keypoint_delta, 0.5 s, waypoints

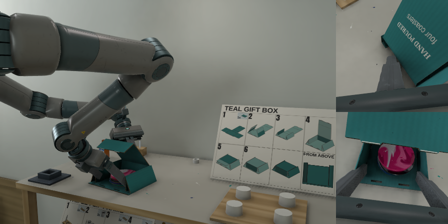R -200 388 1057, 40 71 58, 83 0 -57, 119. L -118 375 1177, 37 71 -60, -85 1 -52, 0. Base. Camera 421, 0 15 99, 100 1 0

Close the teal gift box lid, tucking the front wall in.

R501500501499499503505499497 L493499494495500496503500500 B500500500
